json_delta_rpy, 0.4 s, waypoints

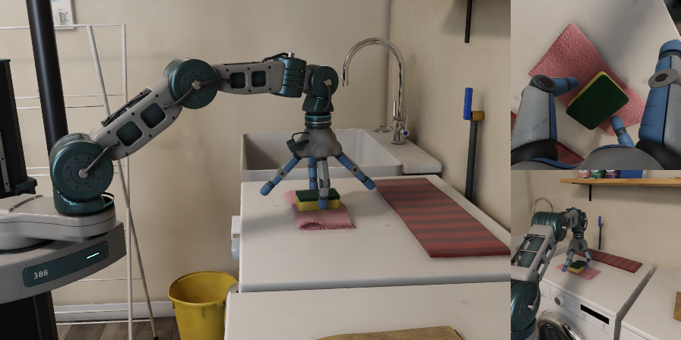R 416 545 41, 0 0 -100, -75 67 0, 86, tips 0 -53 158, 124 0 138, 0 53 157, -124 0 138. Camera 1127 -386 430, -67 69 -27, 72 69 -3

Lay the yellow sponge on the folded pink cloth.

{"arm": {"position": {"x": -4.0, "y": -4.8, "z": 63.6}, "rotation": {"roll": 0.1, "pitch": 0.0, "yaw": 0.0}, "thumb": {"thumb_x": 0.0, "thumb_y": -0.2, "thumb_z": 0.0}, "index": {"index_x": 0.8, "index_y": 0.0, "index_z": -0.8}, "middle": {"middle_x": 0.0, "middle_y": 0.9, "middle_z": 0.0}, "ring": {"ring_x": -0.8, "ring_y": 0.0, "ring_z": -0.8}}}
